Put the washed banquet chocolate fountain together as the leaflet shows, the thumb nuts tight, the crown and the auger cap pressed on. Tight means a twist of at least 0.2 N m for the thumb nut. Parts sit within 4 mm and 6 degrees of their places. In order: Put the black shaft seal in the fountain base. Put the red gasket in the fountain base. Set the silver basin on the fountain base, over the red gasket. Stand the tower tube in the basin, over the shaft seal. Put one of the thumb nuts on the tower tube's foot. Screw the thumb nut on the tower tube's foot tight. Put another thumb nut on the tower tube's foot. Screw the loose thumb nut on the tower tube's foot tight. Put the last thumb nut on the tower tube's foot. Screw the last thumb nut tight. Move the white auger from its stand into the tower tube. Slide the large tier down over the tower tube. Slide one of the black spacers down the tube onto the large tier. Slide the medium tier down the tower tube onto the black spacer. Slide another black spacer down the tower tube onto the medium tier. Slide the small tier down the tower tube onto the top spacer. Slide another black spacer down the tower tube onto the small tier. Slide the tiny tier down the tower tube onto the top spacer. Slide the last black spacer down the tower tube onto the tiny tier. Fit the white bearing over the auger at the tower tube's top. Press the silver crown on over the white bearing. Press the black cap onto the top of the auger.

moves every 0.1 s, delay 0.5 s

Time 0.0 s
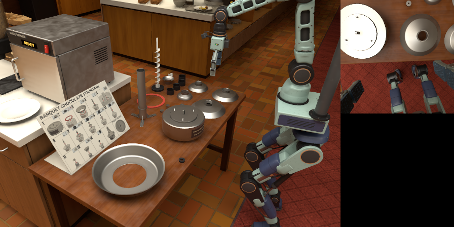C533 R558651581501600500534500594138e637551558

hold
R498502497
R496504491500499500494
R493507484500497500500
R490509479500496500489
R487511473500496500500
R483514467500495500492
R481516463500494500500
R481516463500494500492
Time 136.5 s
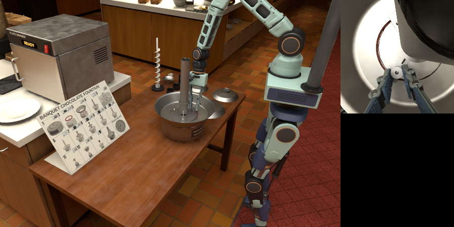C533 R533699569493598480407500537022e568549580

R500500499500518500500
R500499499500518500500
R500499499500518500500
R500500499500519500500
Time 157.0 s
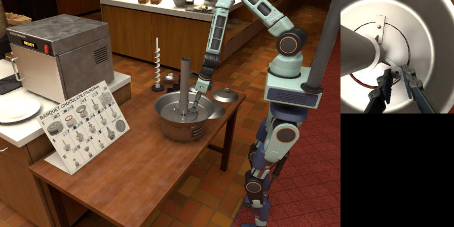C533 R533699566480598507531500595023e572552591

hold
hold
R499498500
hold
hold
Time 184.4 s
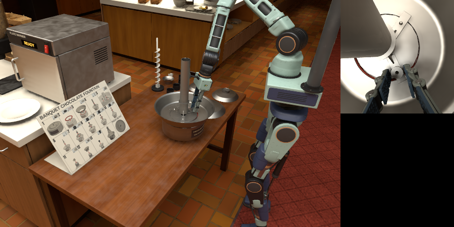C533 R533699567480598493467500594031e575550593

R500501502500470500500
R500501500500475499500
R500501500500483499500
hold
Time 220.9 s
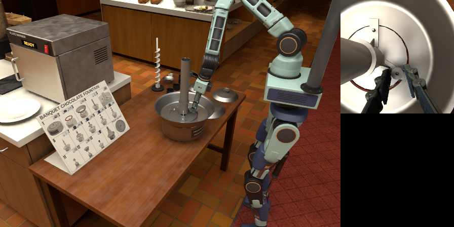C533 R532700566480598507536500593031e571552589

R500500502500466500500
R500500502500466500500
R501500502500466500500
R500500502500467500500
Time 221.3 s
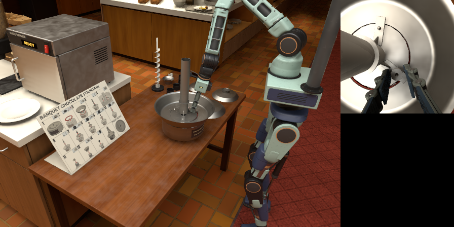C533 R532700567479598502511500599031e572550588

R500500501500467500500
R499500501501467500500
R499500502501467500500e492502487
R499500502501472500500
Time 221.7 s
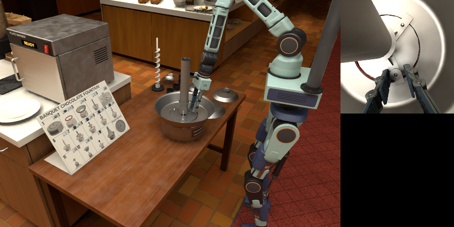C533 R533700568480598491460500592031e571548583

R499500501501478500500
R500500500501488500500
hold
hold
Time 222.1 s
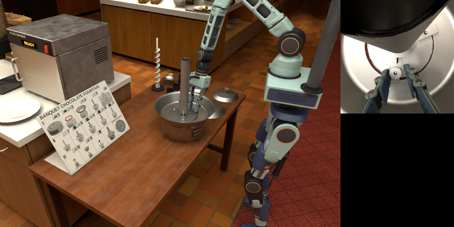C533 R533700569487598482421501561031e568549580

R500500500500500500500
R500500500500500500487
hold
hold
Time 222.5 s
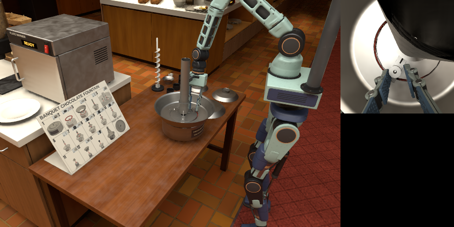C533 R533700569492598480407500537031e567549578

R498500501
hold
hold
R498500501500508500500
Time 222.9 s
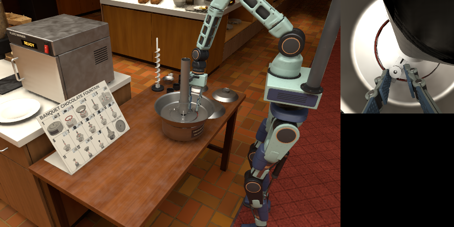C533 R533700569493598480407501537024e567549578

R498500501500517500500
R498500500500526501500
R498500500500531501500
R498500501500525500500
R498500501500517499500
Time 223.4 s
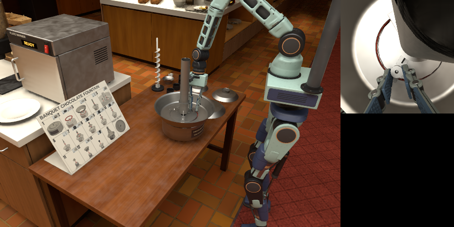C533 R533700569492598480408501540023e567549578

R498500501500513500500
R498500501500512501500
R498500502500513500500
R498500501500514500500
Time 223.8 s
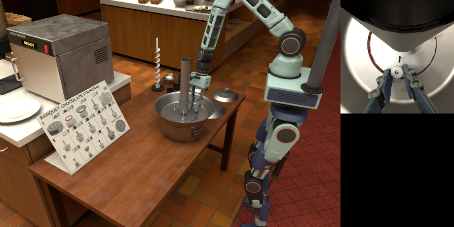C533 R534700568485598485429500571024e570548581

R498500501501522500500
R498500501500530500500
R498500501500534500500e507506521
R498500501500535501500
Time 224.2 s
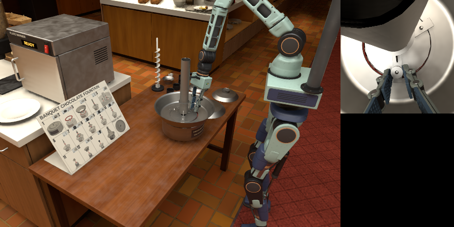C533 R534700568483598487443501582024e570548582

R498499501500534501500
R498500501499534500500
R499500501500529500500
R499500501500522500504
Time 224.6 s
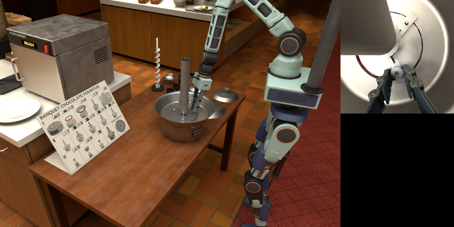C533 R533700567480598496480500598023e572549586

R500500502500512500500
R500500502500505500500
hold
hold
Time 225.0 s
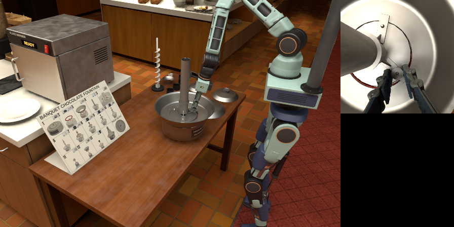C533 R532700566480598506526500597025e572552591

hold
hold
R500500500500500500500
hold
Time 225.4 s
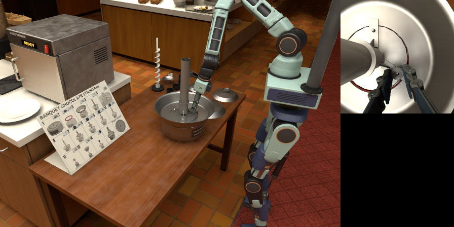C533 R532700566480598507536500593024e571553591

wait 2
R500500500500500500515
R500500500500500500507
R500500500
hold
R500500500500497500500
R500500501500490500500
R500500502500482500500
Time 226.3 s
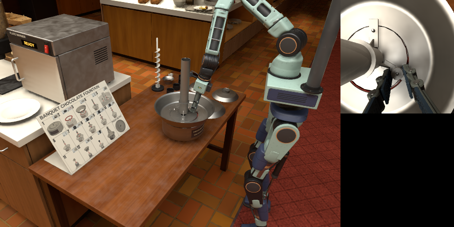C533 R532700566480598507537500593032e571553591

R501500503500473500500
R500500502500468500500
R500500501500466500500
R500500501500466500500
